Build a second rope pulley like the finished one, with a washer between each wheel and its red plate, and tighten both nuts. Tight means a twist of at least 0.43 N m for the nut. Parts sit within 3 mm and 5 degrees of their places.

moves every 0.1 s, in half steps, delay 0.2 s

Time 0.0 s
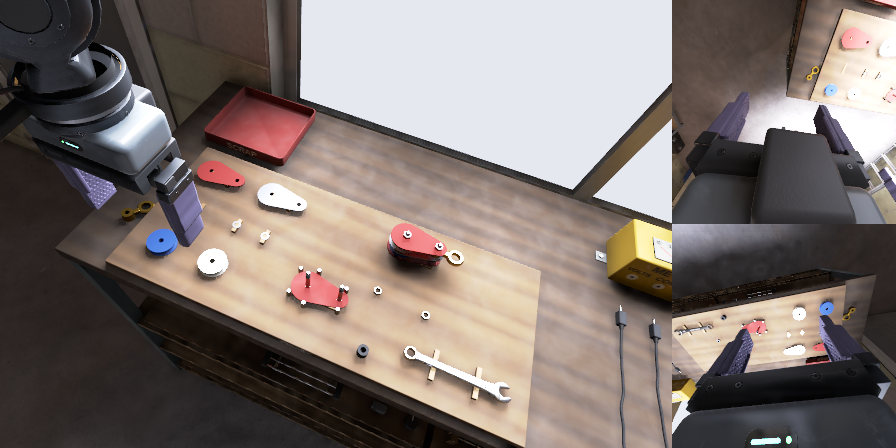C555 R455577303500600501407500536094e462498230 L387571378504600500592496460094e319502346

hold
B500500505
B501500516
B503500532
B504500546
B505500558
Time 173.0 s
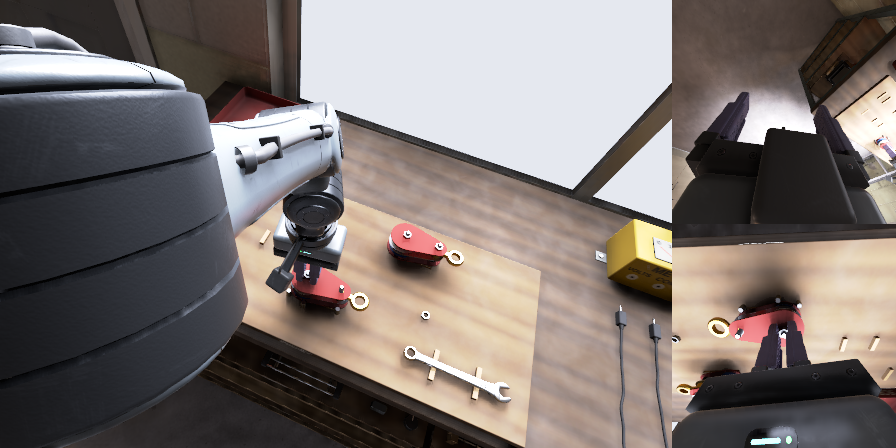C555 R496638320500600502407499536012e478523263 L331571393504600501600496503094e284501336

R500500500500578502500
R500500500500570500500
R500500500500542500500
hold
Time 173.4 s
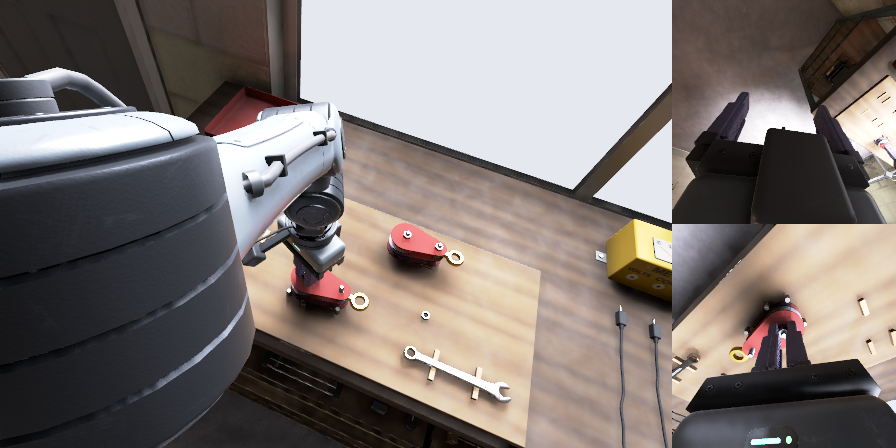C555 R496638320500600502442499582012e478526262 L331571393504600501600496503094e284501336

hold
R500500500500500500509
hold
hold
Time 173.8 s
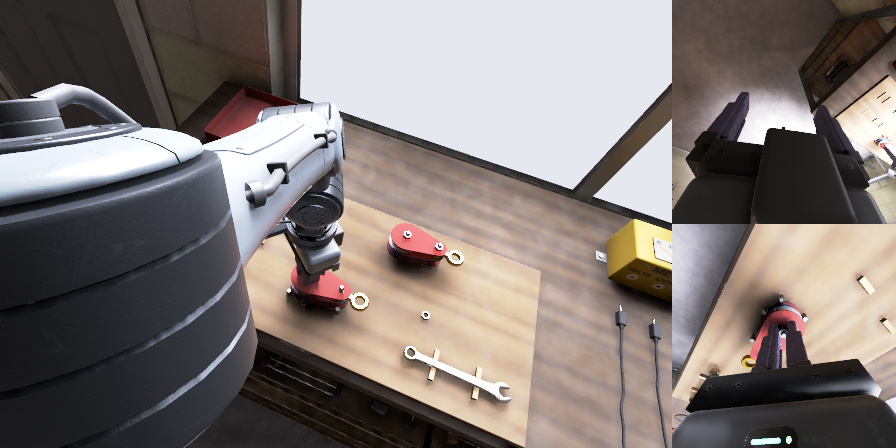C555 R496638320501600501452499588012e478526262 L331571393504600501600496503094e284501336

hold
hold
hold
R500500500500488500500
R500500500500446500500
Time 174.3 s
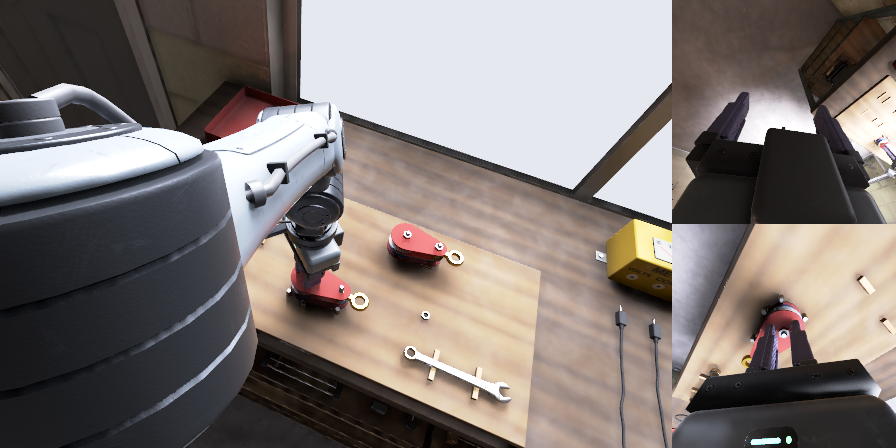C555 R496638320501600501452499588021e478526262 L331571393504600501600496503094e284501336

R500500500500404500500
R500500500500384500500
R500500500500382500500
R500500500502382499500
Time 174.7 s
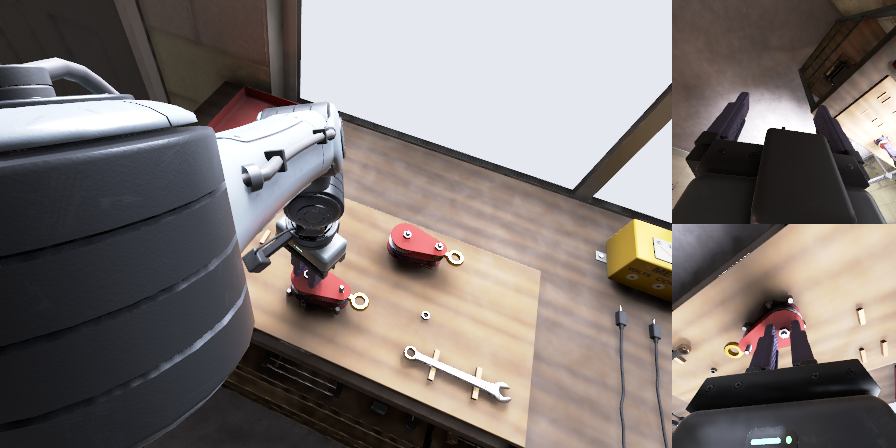C555 R496638320500600501410499544021e478524264 L331571393503600501600496503094e284501336

R500500500502382499500
R500498500500382500500
R500500500500382500500
R500500500500382498500
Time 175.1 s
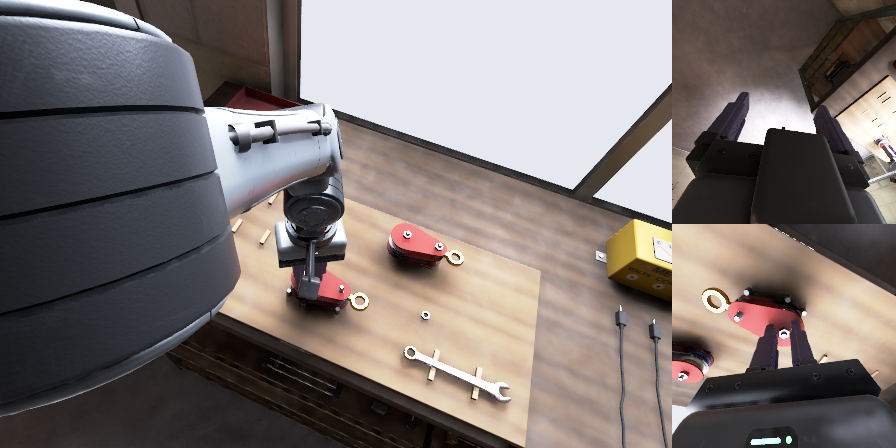C555 R497638320499600501409499458021e476519267 L331571393503600501600496503094e284501336

R500500500500382498500
R500500500500382500500
R500500500500382500500
R500500500500382500500
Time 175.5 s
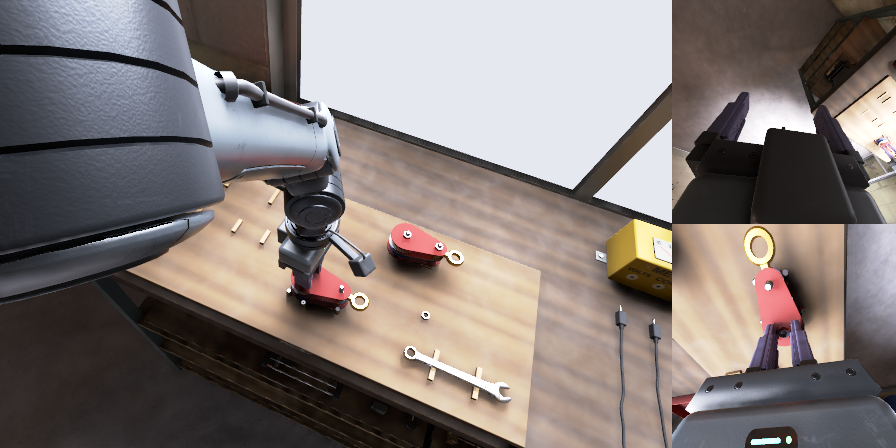C555 R498638321498600500477500403021e475515271 L331571393503600501600497503094e284501336

R500500500502392500500
R500500500502436500500
hold
R500500500500498500500
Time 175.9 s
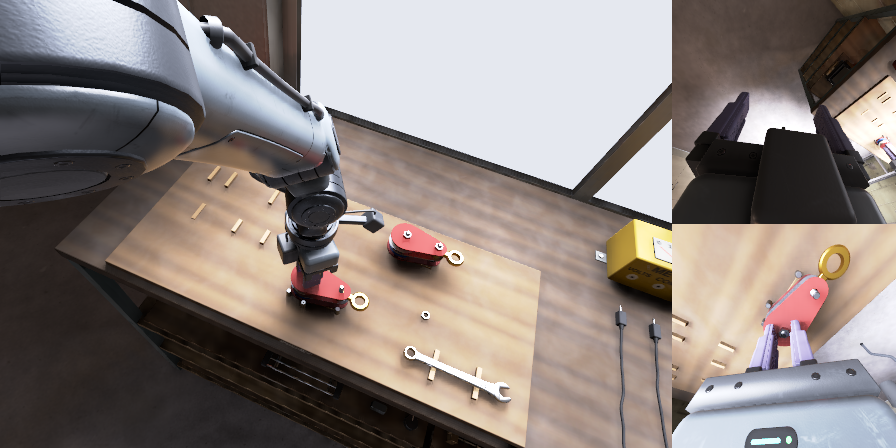C555 R498638321498600500545500411021e473512275 L331571393503600501600497503094e284501336

hold
hold
R500500500500500500497
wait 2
R500500500500500500497
R500500500500500500497
R500500500500500500497
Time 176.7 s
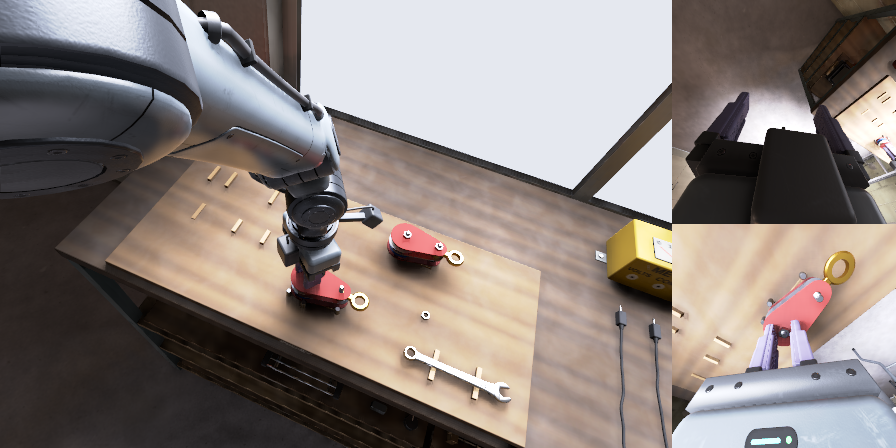C555 R498638321498600500548501412019e473511276 L331571393504600501600496503094e284501336

hold
R500500500500500500497
hold
R500500500500500500497
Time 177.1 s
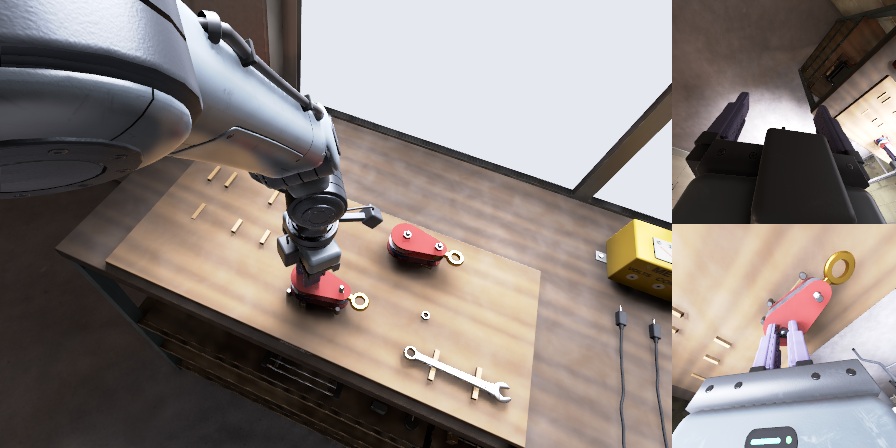C555 R498638321498600500548501412013e473511276 L331571393504600501600496503094e284501336

hold
R500500500500500500497
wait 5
R500500500500508500500
R500500500500538500500
R500500500500566500500
R500500500500576500500
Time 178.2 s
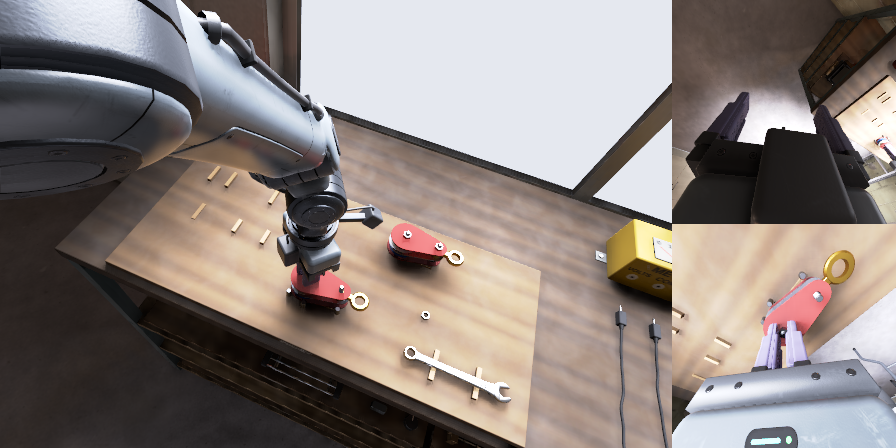C555 R498638321498600500542500409012e473512275 L331571393504600501600496503094e284501336

R500500500500578500500
R500500500500578500500
R500500500500578502500
R500500500500578502500
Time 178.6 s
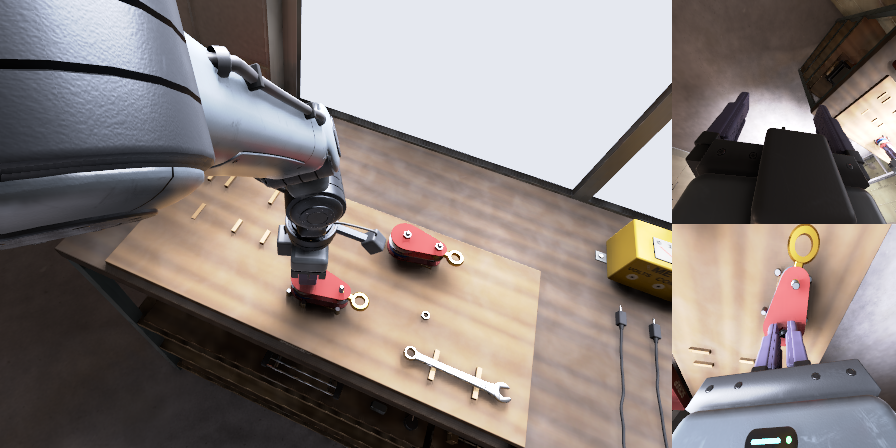C555 R498638321498600501486501401012e475515271 L331571393504600501600496503094e284501336

R500500500498578500500
R500500500498578500500
R500500500500578500500
R500500500500580500500
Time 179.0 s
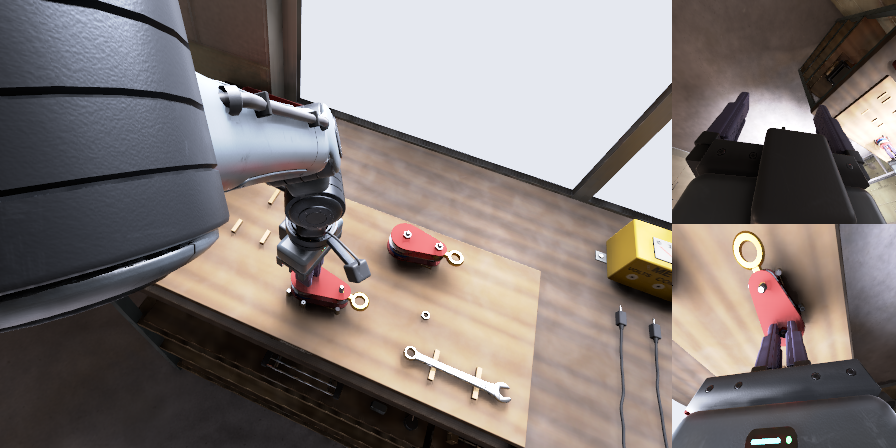C555 R497638320499600501433500426012e476518268 L331571393504600501600496503094e284502336

R500500500500578502500
R500500500500578502500
R500500500500578500500
R500500500500578500500
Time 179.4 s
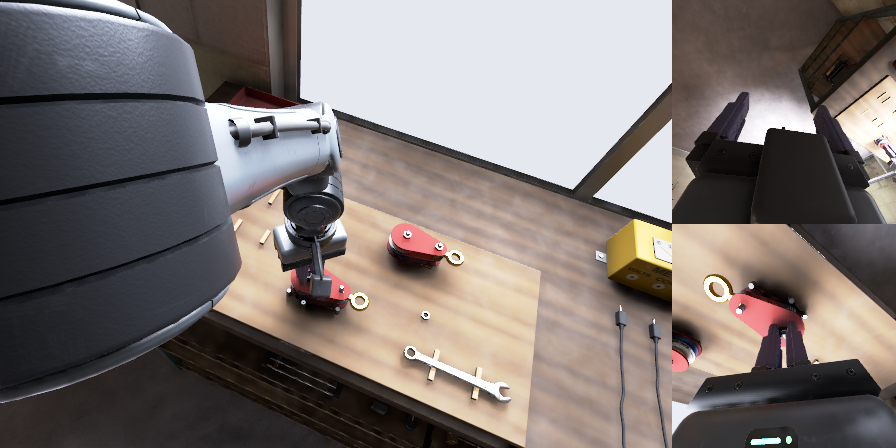C555 R497638320499600502403499476012e477521266 L331571393504600501600496503094e284501336

R500500500500578500500
R500500500500578500500
R500500500500578502500
R500500500500578502500
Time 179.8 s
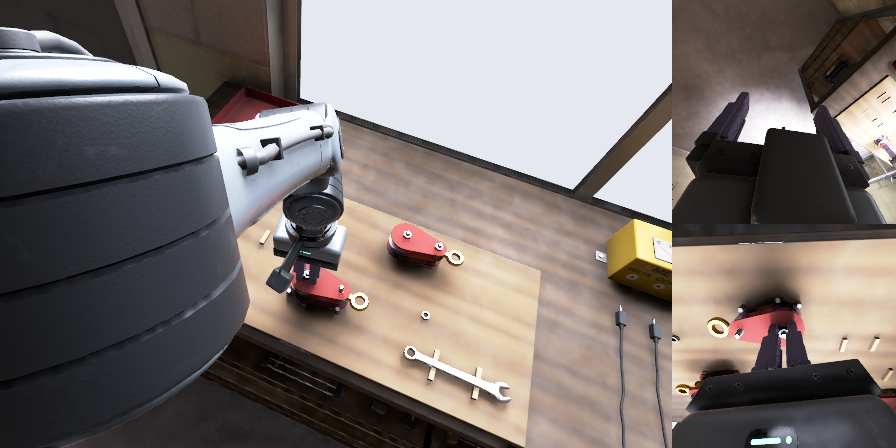C555 R496638320500600502406500535012e478524264 L331571393504600501600496503094e284502336

R500498500500580500500
R500498500500572500500
R500498500500542500500
hold
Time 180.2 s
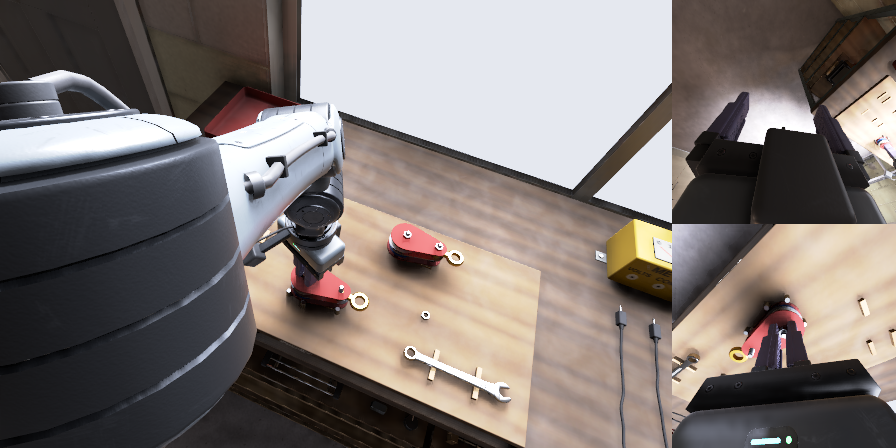C555 R496638320501600502442499582012e478526262 L331571393504600501600496503094e284502336

hold
R500500500500500500509
hold
hold
hold
